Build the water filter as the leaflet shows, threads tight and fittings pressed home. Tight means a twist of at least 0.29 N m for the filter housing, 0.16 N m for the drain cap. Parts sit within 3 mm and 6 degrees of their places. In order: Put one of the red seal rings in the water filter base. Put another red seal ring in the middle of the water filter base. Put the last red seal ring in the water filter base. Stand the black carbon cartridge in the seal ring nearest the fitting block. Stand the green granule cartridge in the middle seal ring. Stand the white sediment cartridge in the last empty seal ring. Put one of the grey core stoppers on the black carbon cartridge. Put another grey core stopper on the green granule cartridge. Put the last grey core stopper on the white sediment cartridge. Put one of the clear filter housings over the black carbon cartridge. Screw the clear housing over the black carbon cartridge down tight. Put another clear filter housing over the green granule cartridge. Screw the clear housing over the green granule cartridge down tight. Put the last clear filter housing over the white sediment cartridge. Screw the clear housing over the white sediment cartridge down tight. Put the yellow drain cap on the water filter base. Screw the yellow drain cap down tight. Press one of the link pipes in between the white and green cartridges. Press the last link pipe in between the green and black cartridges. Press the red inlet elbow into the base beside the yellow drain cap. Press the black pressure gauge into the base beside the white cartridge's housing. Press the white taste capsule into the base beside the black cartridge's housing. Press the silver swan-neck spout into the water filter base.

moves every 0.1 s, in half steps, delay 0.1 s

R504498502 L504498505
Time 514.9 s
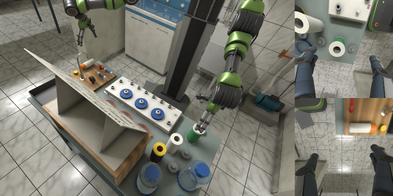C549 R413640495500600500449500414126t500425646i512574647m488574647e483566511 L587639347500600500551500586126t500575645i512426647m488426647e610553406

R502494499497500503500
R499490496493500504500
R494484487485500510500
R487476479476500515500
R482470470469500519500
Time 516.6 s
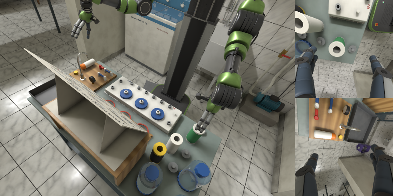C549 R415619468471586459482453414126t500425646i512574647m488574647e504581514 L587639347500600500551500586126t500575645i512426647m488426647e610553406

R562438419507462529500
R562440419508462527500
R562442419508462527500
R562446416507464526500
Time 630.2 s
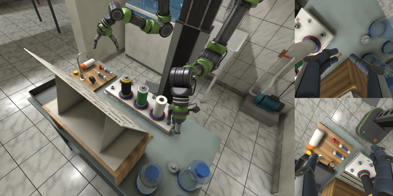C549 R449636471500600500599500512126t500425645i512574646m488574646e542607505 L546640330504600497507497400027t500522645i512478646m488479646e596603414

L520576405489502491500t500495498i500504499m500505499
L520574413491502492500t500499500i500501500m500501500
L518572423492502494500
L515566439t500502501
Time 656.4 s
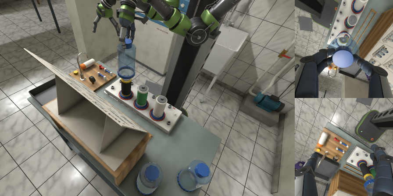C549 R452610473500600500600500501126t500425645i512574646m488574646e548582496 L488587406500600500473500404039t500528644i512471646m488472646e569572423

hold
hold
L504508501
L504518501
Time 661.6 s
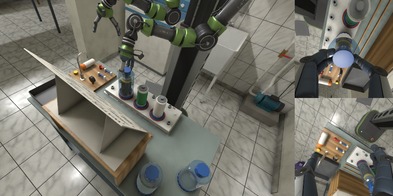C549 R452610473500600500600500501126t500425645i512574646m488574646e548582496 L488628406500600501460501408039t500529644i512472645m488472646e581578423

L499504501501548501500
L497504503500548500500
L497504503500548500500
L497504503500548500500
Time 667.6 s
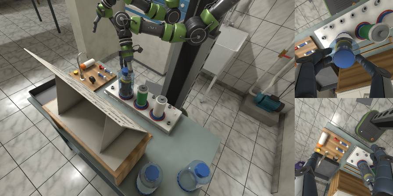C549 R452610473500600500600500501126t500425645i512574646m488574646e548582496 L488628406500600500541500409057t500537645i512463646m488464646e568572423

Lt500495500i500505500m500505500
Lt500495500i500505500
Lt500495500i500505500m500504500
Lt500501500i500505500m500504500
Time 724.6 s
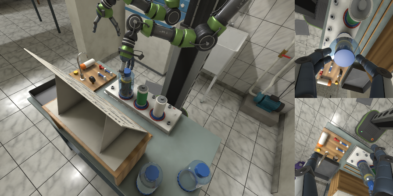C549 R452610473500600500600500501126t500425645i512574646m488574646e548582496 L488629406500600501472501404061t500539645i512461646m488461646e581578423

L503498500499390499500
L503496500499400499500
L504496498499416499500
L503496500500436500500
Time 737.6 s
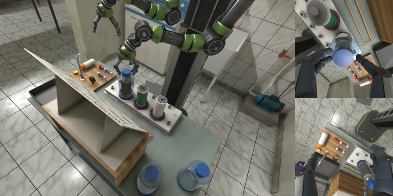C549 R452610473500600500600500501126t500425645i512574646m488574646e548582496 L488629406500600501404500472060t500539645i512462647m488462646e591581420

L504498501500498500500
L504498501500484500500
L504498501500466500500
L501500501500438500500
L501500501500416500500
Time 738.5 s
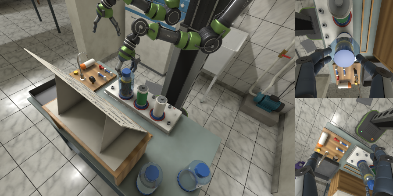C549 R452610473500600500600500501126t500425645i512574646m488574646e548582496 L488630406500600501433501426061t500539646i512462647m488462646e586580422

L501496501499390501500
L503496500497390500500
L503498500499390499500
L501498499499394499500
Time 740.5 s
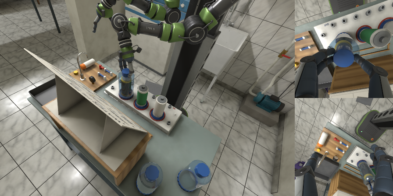C549 R452610473500600500600500501126t500425645i512574646m488574646e548582496 L488629406500600500554500416044t500532646i512471647m488471647e565570422

L501500501500508500500t500492498i500504499m500503499
L503500500500516500500t500486496i500508498m500507498
L503500500500526500500t500482495i500511497m500511497
L501500501500536500500i500511497
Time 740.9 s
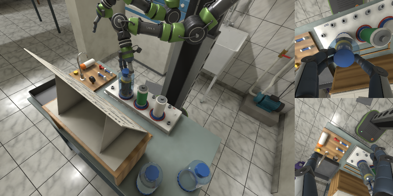C549 R452610473500600500600500501126t500425645i512574646m488574646e548582496 L488629406500600500551500414042t500531645i512472647m488472646e566570422

L503500503500550500500i500512497m500511497
L503500503499564501500
L503498503499576501500
L503498503499580501500
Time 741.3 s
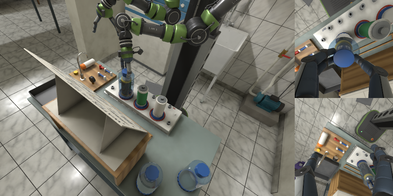C549 R452610473500600500600500501126t500425645i512574646m488574646e548582496 L488630406500600500530500404041t500530645i512472647m488473646e569573423

L503498503500582500500
L501498501500582500500
L501498501500584500500
L501498501500584503500
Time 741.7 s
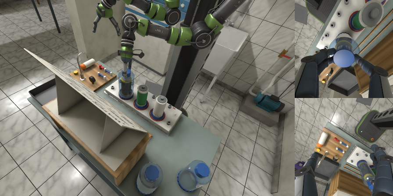C549 R452610473500600500600500501126t500425645i512574646m488574646e548582496 L488630406500600500487500401040t500530645i512472646m488473646e577576423

L503498500500584503500
L506498500500584503500i500513497m500508498
L506498500500584500500
L506498500500586500500
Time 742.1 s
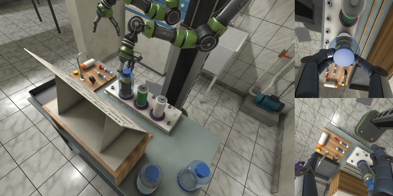C549 R452610473500600500600500501126t500425645i512574646m488574646e548582496 L488630406500600501446501416040t500530645i512472647m488475646e584579422

L507498498500586500500
L510498495499584501500i500515496m500506499
L512498492499572501500
L512500489499560501500i500514496m500505498
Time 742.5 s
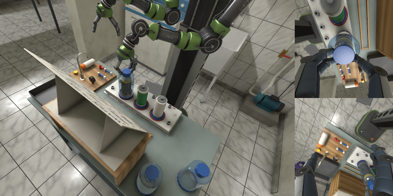C549 R451610473500600500600500501126t500425645i512574646m488574646e548582496 L487630408500600501415501447037t500528645i512470647m488478646e588581421

L511500488499540501500
hold
hold
hold
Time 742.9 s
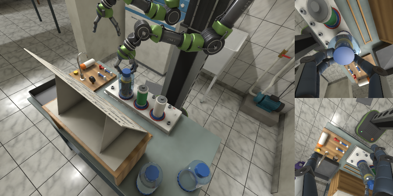C549 R452610473500600500600500501126t500425645i512574646m488574646e548582496 L488630408499600501405500470038t500529645i512470647m488477645e591581420

hold
hold
Lt500489497i500510498m500505499
Lt500496499i500504499m500502499
Lt500501500i500499500m500499500
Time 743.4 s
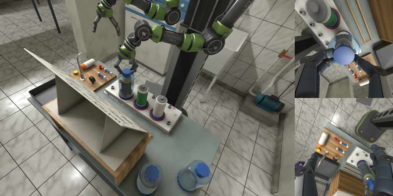C549 R452610473500600500600500501126t500425645i512574646m488574646e548582496 L488630408499600501404500471038t500529645i512470647m488477645e591581420

Lt500502500i500498500m500498500
Lt500503500i500497500m500497500
Lt500504500i500496500m500497500
Lt500509500i500493500m500488500
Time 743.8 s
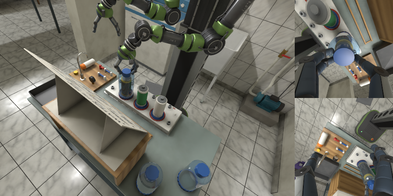C549 R452610473500600500600500501126t500425645i512574646m488574646e548582496 L488630407500600500404500472045t500532645i512467647m488472646e591581420

Lt500510500m500487500
Lt500505501m500489501
Li500499500m500496501
L503498503500498500500t500499500m500500501
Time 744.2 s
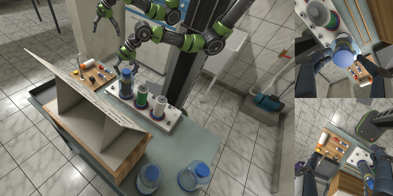C549 R452610473500600500600500501126t500425645i512574646m488574646e548582496 L488630406500600500404500472063t500541645i512462647m488460646e591581420

L503498500500486500500t500499500m500502500
L503498500500468500500
L503500500500444500500
L501500501500428500500
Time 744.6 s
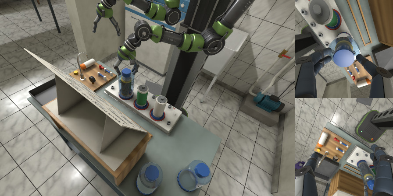C549 R452610473500600500600500501126t500425645i512574646m488574646e548582496 L488630406500600500407500463061t500540646i512462647m488461647e591581420

L501498501500428500500
L500496500499438501500
L501496499499458501500
L503498500
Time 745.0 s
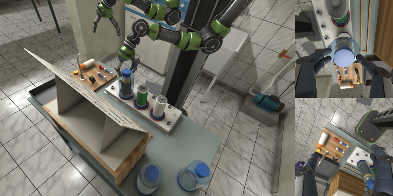C549 R452610473500600500600500501126t500425645i512574646m488574646e548582496 L488630406500600500427500432061t500540646i512462647m488461647e588580422

hold
Lt500496500i500504500m500504500
Lt500495500i500505500m500505500
Lt500495500i500505500m500505500
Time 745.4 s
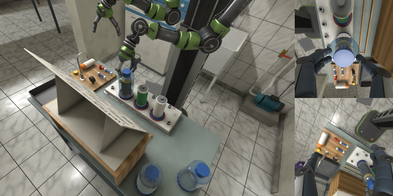C549 R452610473500600500600500501126t500425645i512574646m488574646e548582496 L488630406500600500431500427058t500538646i512463647m488463647e587580422

Lt500495500i500505500m500505500
Lt500495500i500505500m500505500
Lt500495500i500505500m500505500
Lt500499500i500505500m500505500
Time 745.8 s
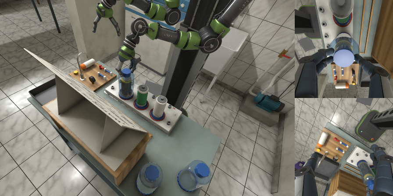C549 R452610473500600500600500501126t500425645i512574646m488574646e548582496 L488630406500600500431500427046t500532646i512469647m488469647e587580422

Li500505500m500505500
Lt500499500i500501500m500501500
Lt500490498i500506499m500506499
Lt500481495i500512497m500512497
Lt500475492i500518495m500517495
hold
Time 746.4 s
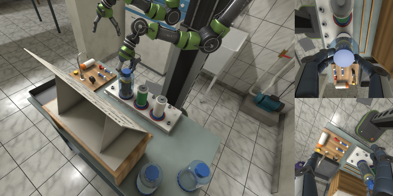C549 R452610473500600500600500501126t500425645i512574646m488574646e548582496 L488630406500600500431500427041t500531645i512472647m488472647e587580422

Lt500476492i500519494m500518494
hold
Lm500518495
L504498501500506500500
L504498501500512500500
L504498501500520500500
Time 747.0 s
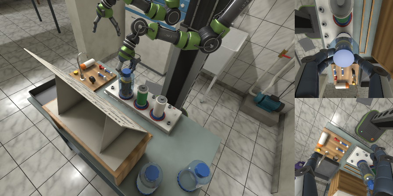C549 R452610473500600500600500501126t500425645i512574646m488574646e548582496 L488630406500600500431500428040t500530645i512472647m488473646e587580422

L504498501500528500500
L504498501500532500500
L503498500500536500500
L504498498500538500500
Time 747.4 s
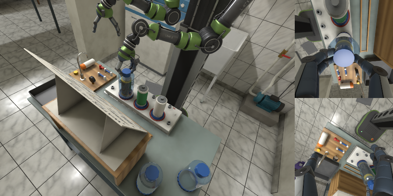C549 R452610473500600500600500501126t500425645i512574646m488574646e548582496 L488630406500600500423500436039t500529645i512472647m488474646e588581422

L506498497500538500500
L506498497500534500500
L507498495499530501500i500521494m500514496
hold
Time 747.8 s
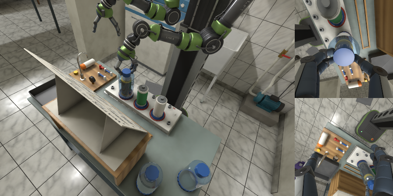C549 R452610473500600500600500501126t500425645i512574646m488574646e548582496 L488630407500600501413500450039t500529645i512471647m488475646e589581421

hold
hold
hold
hold
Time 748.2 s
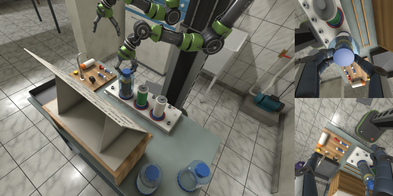C549 R452610473500600500600500501126t500425645i512574646m488574646e548582496 L488630407499600501410500456039t500529645i512471647m488475646e590581421

Lt500488497i500511498m500507498
Lt500501500i500501500m500501500
Lt500501500i500499500m500499500
Lt500502500i500497500m500498500
Lt500503500i500496500m500497500
Lt500508500i500492500m500490500
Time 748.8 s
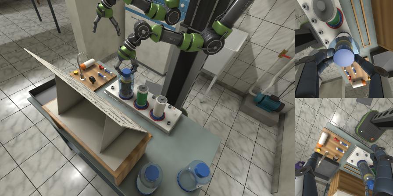C549 R452610473500600500600500501126t500425645i512574646m488574646e548582496 L488630406500600500410500457044t500532645i512470647m488472647e590581421

Lt500513500i500489500m500483499
Lt500510501
Lt500505500m500492500
Lm500498500
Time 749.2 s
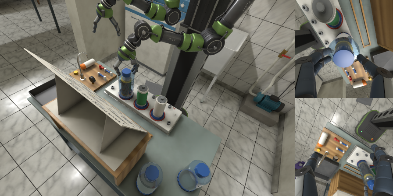C549 R452610473500600500600500501126t500425645i512574646m488574646e548582496 L488630406500600500409500458067t500543645i512460647m488458646e590581421

hold
Lm500501500
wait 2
L501492501
L503482500
L503464500
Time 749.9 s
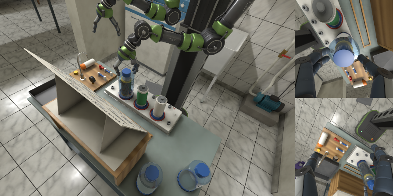C549 R452610473500600500600500501126t500425645i512574646m488574646e548582496 L488629406500600500409500458070t500544645i512458647m488456646e590581421

L508452497500498500500
L520450483500490500500
L537460468501480499500
L553474451501468499500
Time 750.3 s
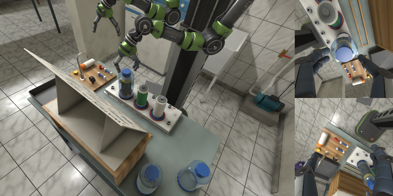C549 R452610473500600500600500501126t500425645i512574646m488574646e548582496 L489623405500600500410500456070t500544645i512458647m488457646e590581421

L566486436500460500500
L573494428500456500500
L577498424500452500500
L577500424500452500500
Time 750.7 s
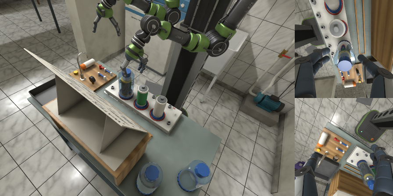C549 R452610473500600500600500501126t500425645i512574646m488574646e548582496 L499620395499600501421500439070t500544645i512458647m488457646e596582420

L577500424499452499500
L577500424499452499500
L577498421499454499500
L575498417499458499500
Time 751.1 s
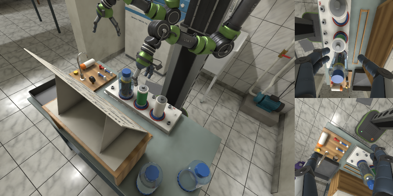C549 R452610473500600500600500501126t500425645i512574646m488574646e548582496 L511621383499600501440500420070t500544645i512458647m488457646e602584419

L573498413499464499500
L570500404499470499500
L567502399499476499500
L567504393500482500500
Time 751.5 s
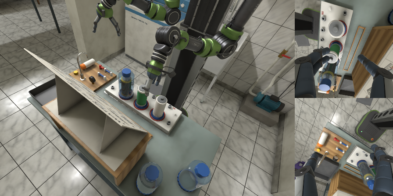C549 R452610473500600500600500501126t500425645i512574646m488574646e548582496 L522620369499600501456500410070t500544645i512458647m488457646e606584419

L565504392499486499500
L565504389499488499500
L564504388497490500500
L562504386499490501500
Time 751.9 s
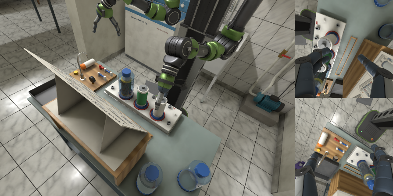C549 R452610473500600500600500501126t500425645i512574646m488574646e548582496 L531621352500600501464501407070t500544645i512458647m488457646e607584417

L561504388499488501500
L554504387500488500500
L547506389499490499500
L530508389499492499500
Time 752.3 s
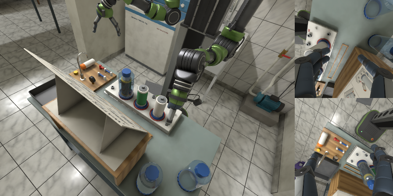C549 R452610473500600500600500501126t500425645i512574646m488574646e548582496 L540622334499600501470501405070t500544645i512458647m488457646e605583412

L511510392497494500500
L489512393
L470514392
L453516393
